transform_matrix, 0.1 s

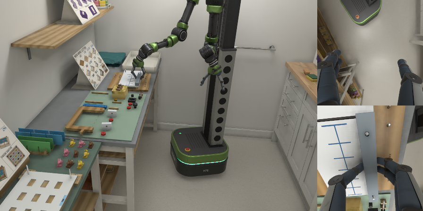R 572 24 65, -2 1 -100, -97 23 2, 23, tips 0 -20 145, 12 20 146, -12 20 146. L 137 488 167, 0 -6 -100, -78 62 -4, 126, tips 0 75 145, 12 -74 147, -12 -74 147. Base. Camera 847 2204 949, -18 -87 -46, -98 18 3
right matrix: -0.231 -0.973 -0.022 0.572 -0.973 0.231 0.010 0.024 -0.005 0.023 -1.000 0.065; gripper: 0.023; thumb: 0.000 -0.020 0.145; index: 0.012 0.020 0.146; middle: -0.012 0.020 0.146
left matrix: -0.622 -0.783 -0.002 0.137 -0.781 0.621 -0.061 0.488 0.049 -0.036 -0.998 0.167; gripper: 0.126; thumb: 0.000 0.075 0.145; index: 0.012 -0.074 0.147; middle: -0.012 -0.074 0.147
base: 0.000 0.000 0.000

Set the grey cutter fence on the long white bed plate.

right matrix: -0.231 -0.973 -0.022 0.571 -0.973 0.231 0.010 0.025 -0.005 0.024 -1.000 0.064; gripper: 0.008; thumb: 0.000 -0.005 0.139; index: 0.012 0.007 0.142; middle: -0.012 0.007 0.141
